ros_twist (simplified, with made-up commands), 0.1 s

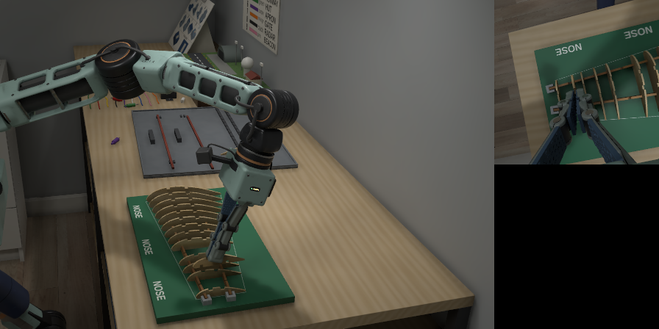R 487 -342 936, -33 1 -94, -3 100 2, 2. Base. Camera 253 -1248 1537, 27 87 -42, 96 -29 3

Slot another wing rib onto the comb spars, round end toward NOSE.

twist: {linear: {x: -0.015, y: -0.017, z: -0.061}, angular: {x: 0.00, y: 0.00, z: -0.04}}
gripper: {position: 0.000}
cmd_vel: {linear: {x: 0.000, y: 0.000}, angular: {z: 0.00}}
